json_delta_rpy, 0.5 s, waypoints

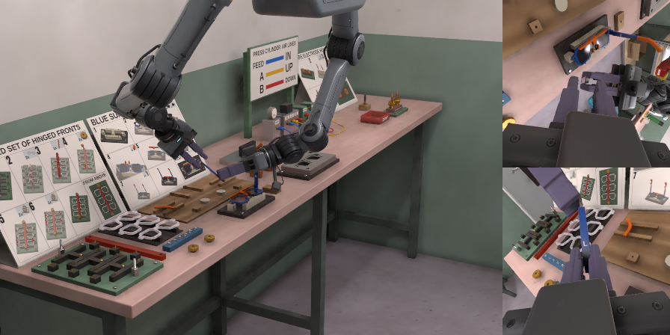R 295 -51 125, 63 73 -26, 68 -68 -27, 12. L 343 -5 173, -25 -65 -72, -36 -63 69, 22. Base. Camera -836 1622 776, 50 -81 -30, -85 -52 -1

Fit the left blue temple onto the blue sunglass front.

{"right": {"position": {"x": -0.1, "y": -0.1, "z": 0.0}, "grip": 0.02}, "left": {"position": {"x": -6.7, "y": -19.4, "z": -20.9}, "rotation": {"roll": 0.0, "pitch": -0.1, "yaw": 0.0}}, "base": {"forward": 0.1, "left": -0.1, "turn_left": 0.0}}
